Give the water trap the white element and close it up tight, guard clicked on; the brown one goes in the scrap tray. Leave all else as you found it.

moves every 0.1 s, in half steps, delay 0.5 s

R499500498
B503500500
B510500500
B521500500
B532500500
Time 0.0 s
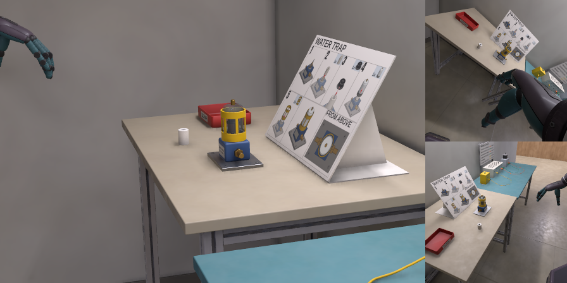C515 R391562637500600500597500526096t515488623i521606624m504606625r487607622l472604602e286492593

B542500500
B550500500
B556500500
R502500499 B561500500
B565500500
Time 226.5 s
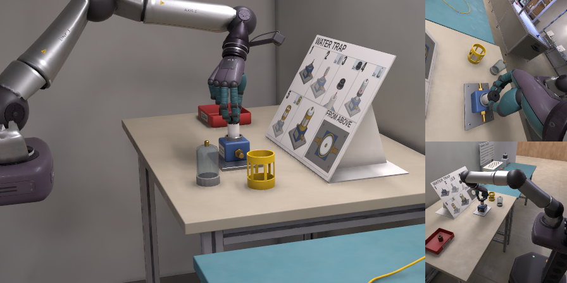C515 R509594657500600500466500406026t515525624i524564626m506568625r490543556l478542551e429525674

Rr500500502
Rr500500502l500500503
R497498499r500500502
R496496500r500500502
R494494500r500500502
R496496500
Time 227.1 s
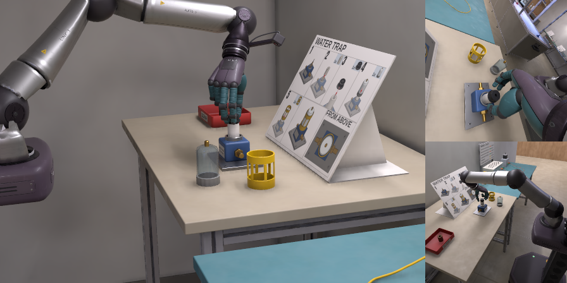C515 R509594657500600500466500406043t515518624i524577625m506576625r490540562l479539556e429525674

hold
hold
hold
hold
hold
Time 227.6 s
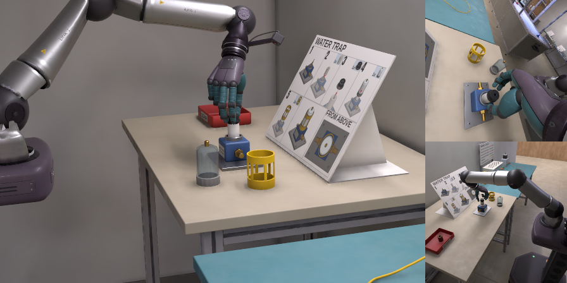C515 R508593657500600500466500406043t515518624i524576625m506576625r490540565l478539559e429525674

hold
R499498496
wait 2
R499498496500482500500
R499498496500462500500
R499498498500444500500
R499498496500434500500
R499498496499426498500
R497498497499420498500
R497500499500412500500
R497500499500406500500
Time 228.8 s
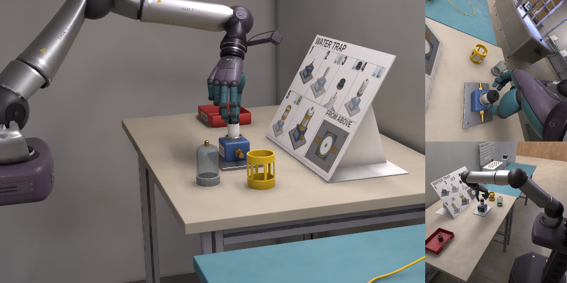C515 R508593657499600500475500403043t515518624i524576625m506576625r490540566l478539559e426523674

R499498496502400499500
R499498496502396499500
R499498496502390499500
R497498499501390497500
R497498497501400497500
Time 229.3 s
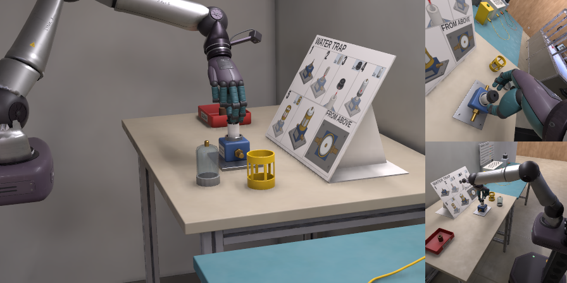C515 R508593657500600500532500405043t515518624i524576625m506576625r490540566l478539559e414512670

R497496497501412497500
R499496496502422499500
R500496496502426499500
R500496496502428499500
R500496496502428499500
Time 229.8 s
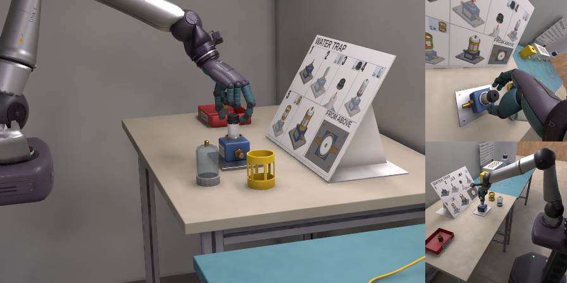C515 R508594657499600500591501459043t515518624i524576625m506576625r490540566l478539559e405499652

R501496497502424499500
R501496497503414501500
R499496498504404500500
R499496498504396500500
R499496498504390500500
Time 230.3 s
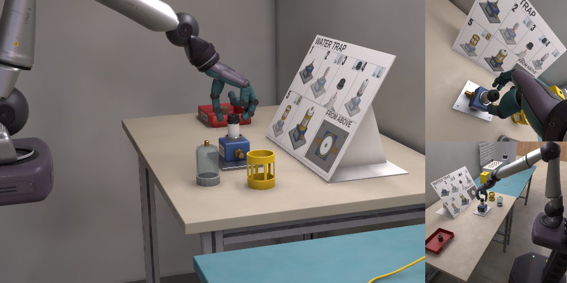C515 R508594657499600499598501521043t515518624i524576625m506576625r490540566l478539559e408496632

R501496497504388500500
R501496497503390503500
R499496498503394503500
R497498497501400502500
R497500497501406502500
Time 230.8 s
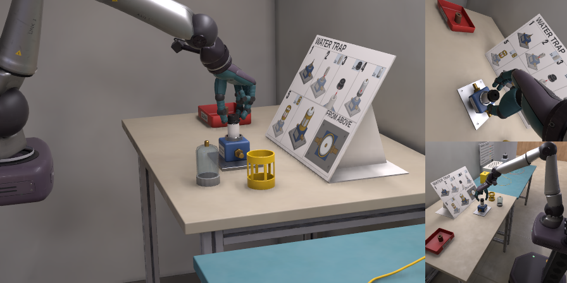C515 R508593657500600498562501578043t515518624i524576625m506576625r490540566l478539559e418500613

R497500499501412502500
R499500498501420502500
R499498498501426502500
R499498498499434503500
R497498499499444503500
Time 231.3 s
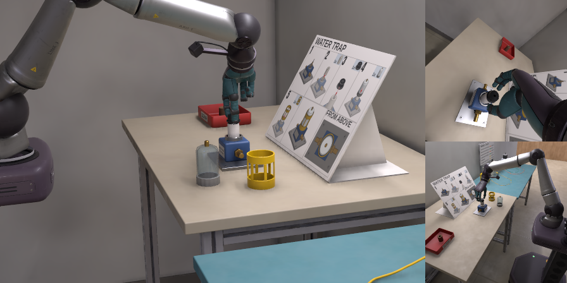C515 R508593657501600499483501599043t515518624i524576625m506576625r490540566l478539559e437513604

R497500499498464501500
R497500499500482500500
hold
hold
hold
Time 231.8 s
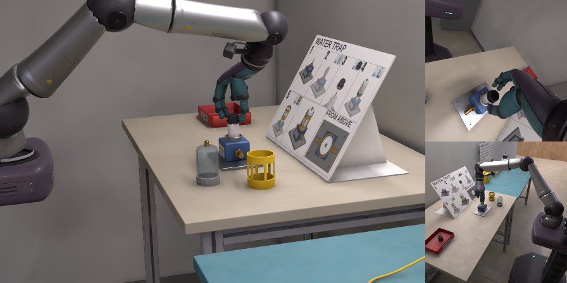C515 R508593657500600500429500570043t515518624i524576625m506576625r490540566l478539559e450525608

hold
hold
hold
hold
Rt500505500i500496500m500495500
hold
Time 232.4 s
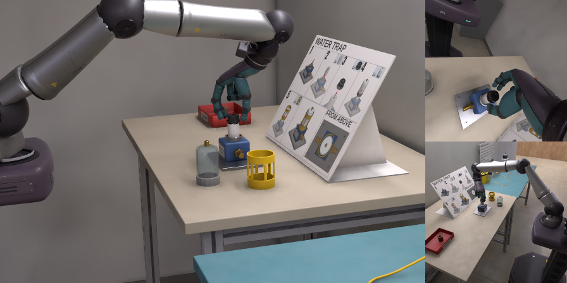C515 R508593657500600500418500558043t515518624i524576625m506576625r490540566l478539559e452528611

Ri500496500m500495500
Rt500504500i500496500m500495500
Rt500504500m500495500
Rt500504500i500496500m500495500
Rt500505500i500496500m500495500
Rt500505500m500495500
Rt500500499i500496501m500500499
Rt500499500i500496501
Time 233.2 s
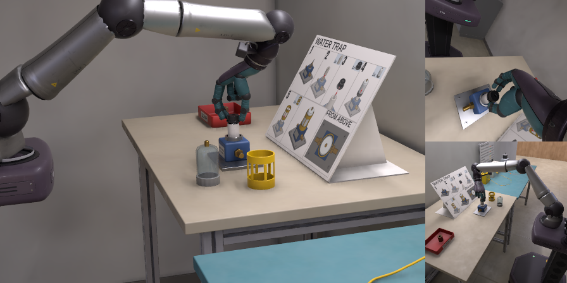C515 R508593657500600500418500558032t515523624i524571625m506570625r490540566l478539559e452528611

Ri500496500m500501499
Ri499496499
Rt501511497i499494498m500495499r500500499
Rt502519495i498491497m499492498r500500497l501500497
R498498501t501515496i499492498m500494498
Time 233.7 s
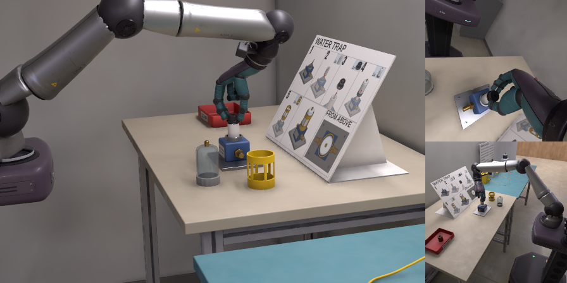C515 R508593657500600500418500558024t515527625i524566625m506565626r490540566l478539559e452528611

R498498501t501516495i498491497m500492497r500500497
Rt501519494i498489496m500491496r500500497l500500498
Rt501520493m499490496l500500498
Rt501522493i498488496m499489496r500500497l500500498
Rt502525492i498487496m499488495r500500497l501501498
R498498501500506500500t503529489i497485495m500486494l500501498
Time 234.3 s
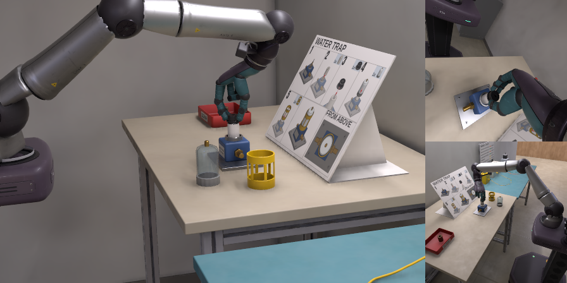C515 R508593657500600500418500558021t515528624i524563625m506565625r490540563l479539556e452528611

R498498501500518500500r500501497l500501498
R498498501500528500500t503530488i497484494m500484493l500501498
R498498501499534498500
R498498501499538498500t503527490i498485495m499485494r499501499l500501499
R500500500500542500500t503524492i498487496m499486495
R500500500500544500500t502521493i498489496m499488495r499501499
